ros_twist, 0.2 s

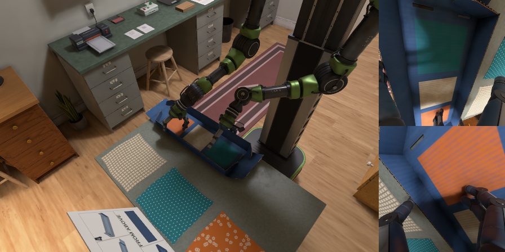R 583 -303 30, 22 -9 -97, -89 38 -24, 86, tips 0 -55 146, 12 52 145, -12 45 147. L 498 -59 61, 33 1 -95, 94 6 33, 126, tips 0 103 127, 12 -103 128, -12 -102 129. Base. Camera 1009 341 950, -41 -50 -77, -72 69 -7

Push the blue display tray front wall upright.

right_twist: {linear: {x: 0.000, y: 0.000, z: 0.000}, angular: {x: 0.00, y: 0.00, z: 0.00}}
right_gripper: {position: 0.089}
right_thumb: {thumb_x: 0.000, thumb_y: 0.000, thumb_z: 0.000}
right_index: {index_x: 0.000, index_y: 0.000, index_z: 0.000}
right_middle: {middle_x: 0.000, middle_y: 0.000, middle_z: 0.000}
left_twist: {linear: {x: 0.022, y: 0.003, z: -0.008}, angular: {x: -0.02, y: 0.18, z: 0.00}}
left_gripper: {position: 0.126}
left_thumb: {thumb_x: 0.000, thumb_y: 0.000, thumb_z: 0.000}
left_index: {index_x: 0.000, index_y: 0.000, index_z: 0.000}
left_middle: {middle_x: 0.000, middle_y: 0.000, middle_z: 0.000}
cmd_vel: {linear: {x: 0.000, y: 0.000}, angular: {z: 0.00}}
